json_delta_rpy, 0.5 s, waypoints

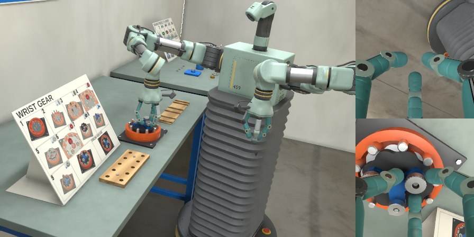R 458 -260 79, 0 0 -100, 97 26 0, 32, tips 0 -24 147, 20 12 146, -21 12 147. L 409 166 141, 0 0 -100, -16 -99 0, 21, tips 0 18 146, 16 -9 147, -16 -9 147. Base. Camera 1569 496 676, -80 -45 -39, -52 84 11

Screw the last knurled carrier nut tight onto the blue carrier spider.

{"right": {"position": {"x": 0.3, "y": 0.4, "z": -0.4}, "rotation": {"roll": 0.0, "pitch": 0.1, "yaw": -7.4}, "grip": 0.15, "thumb": {"thumb_x": 0.0, "thumb_y": 5.0, "thumb_z": 0.0}, "index": {"index_x": -3.5, "index_y": -2.0, "index_z": 1.0}, "middle": {"middle_x": 4.5, "middle_y": -3.0, "middle_z": 0.0}}, "left": {"rotation": {"roll": 0.0, "pitch": 0.1, "yaw": 0.0}, "thumb": {"thumb_x": 0.0, "thumb_y": -0.4, "thumb_z": -0.1}, "index": {"index_x": 0.0, "index_y": 0.0, "index_z": -0.5}, "middle": {"middle_x": -0.5, "middle_y": -0.4, "middle_z": -0.2}}, "base": {"forward": 0.0, "left": -0.1, "turn_left": 0.0}}
